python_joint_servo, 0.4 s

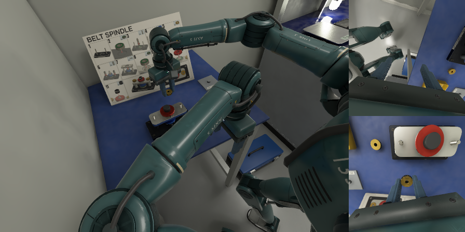R joints 98 23 -94 64 -84 92 -119, 585 -152 91, 1 1 -100, 36 93 1, 29. L joints 99 11 -82 113 -78 95 -20, 305 -26 118, 0 0 -100, 84 -55 0, 74. Torso joints 330. Base. Camera 259 245 545, 40 -50 -77, -85 -51 -11
right.servo_j([1.706, 0.404, -1.634, 1.110, -1.459, 1.601, -2.072])
right.gripper.move(0.029)
left.servo_j([1.726, 0.193, -1.436, 1.972, -1.363, 1.660, -0.352])
left.gripper.move(0.074)
torso.move(0.330)
base.move(0.000, 0.000, 0.000)

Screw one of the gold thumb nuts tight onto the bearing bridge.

right.servo_j([1.765, 0.474, -1.612, 1.406, -1.411, 1.635, -2.364])
right.gripper.move(0.000)
